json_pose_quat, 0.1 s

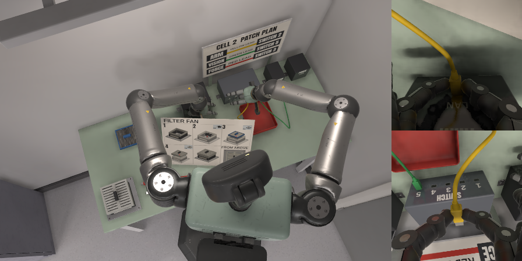R 632 -22 169, 37 25 -90, -44 90 7, 8, tips 0 -13 145, 23 78 145, 0 13 146, -23 87 141. L 555 204 48, 16 4 -99, -35 94 -2, 13, tips 0 15 144, 23 -86 142, 0 -16 146, -23 -87 141. Base. Camera -82 80 1620, 32 8 -94, 14 -99 -3
{"right": {"position": [0.632, -0.022, 0.169], "rotation": [0.211, -0.212, 0.951, 0.083], "gripper": 0.008, "thumb": [0.000, -0.013, 0.145], "index": [0.023, 0.078, 0.145], "middle": [0.000, 0.013, 0.146], "ring": [-0.023, 0.087, 0.141]}, "left": {"position": [0.555, 0.204, 0.048], "rotation": [0.084, -0.179, 0.980, 0.006], "gripper": 0.013, "thumb": [0.000, 0.015, 0.144], "index": [0.023, -0.086, 0.142], "middle": [0.000, -0.016, 0.146], "ring": [-0.023, -0.087, 0.141]}, "base": [0.000, 0.000, 0.000]}

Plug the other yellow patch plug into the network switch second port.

{"right": {"position": [0.631, -0.022, 0.169], "gripper": 0.000, "thumb": [0.000, 0.007, 0.135], "middle": [0.000, -0.020, 0.126], "ring": [-0.023, 0.090, 0.139]}, "left": {"position": [0.557, 0.206, 0.049], "rotation": [0.084, -0.187, 0.979, 0.005], "gripper": 0.017, "thumb": [0.000, 0.018, 0.144], "index": [0.023, -0.087, 0.141], "middle": [0.000, -0.018, 0.146], "ring": [-0.023, -0.088, 0.140]}}
